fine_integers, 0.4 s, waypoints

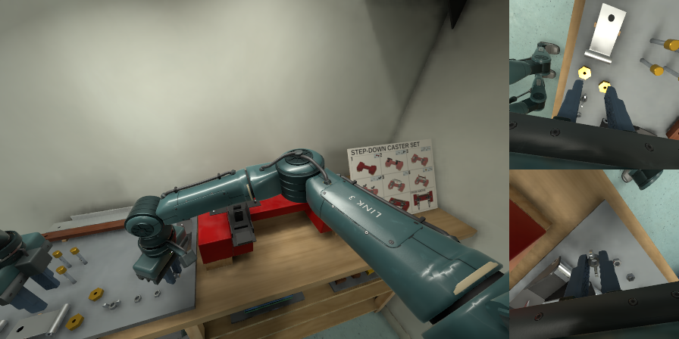R 396 113 73, 1 1 -100, -87 49 0, 15. L 389 345 129, -1 0 -100, 100 7 -1, 32. Base. Head -15 31. Camera 116 -24 525, 83 -23 -52, -27 -96 0
39607,11299,7316,-15822,26968,112,1498,38876,34544,12935,-21348,-22987,99,3171,0,0,0,-2694,5414

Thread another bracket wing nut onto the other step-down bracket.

41396,3996,16873,-12654,28640,143,0,38877,34533,12943,-21371,-22953,102,3171,19,10,0,-2685,5419
